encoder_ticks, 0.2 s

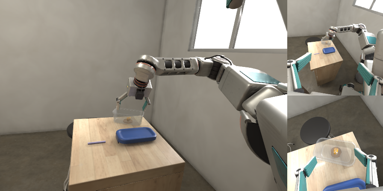R joints 152 60 -121 111 -140 105 66, 672 -478 91, 38 -39 -84, -77 -63 -5, 122. L joints 137 40 -46 124 -91 82 5, 409 19 420, 25 -83 -50, -96 -27 -2, 144. Torso joints 117. Camera 339 196 355, 36 -90 -25, -91 -40 10
3779,2736,672,3311,455,3239,2802,122,3612,2498,1527,3453,1011,2982,2109,144,117

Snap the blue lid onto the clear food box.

3776,2820,712,3405,437,3187,2721,122,3612,2498,1526,3454,1010,2982,2111,144,118
